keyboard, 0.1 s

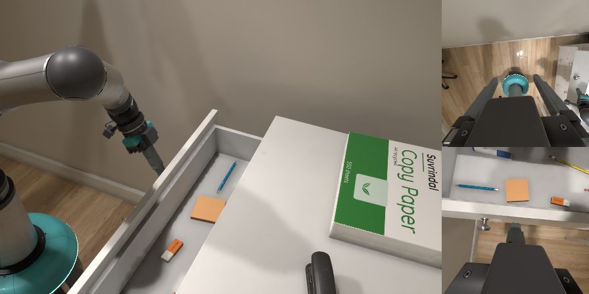R -139 716 719, 42 89 -18, -40 0 -92, 0. L -422 405 1139, 0 100 0, 92 0 -40, 80. Camera 802, 1 65 76, 100 -1 0

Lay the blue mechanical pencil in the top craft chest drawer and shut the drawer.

R> d2 r1 s1
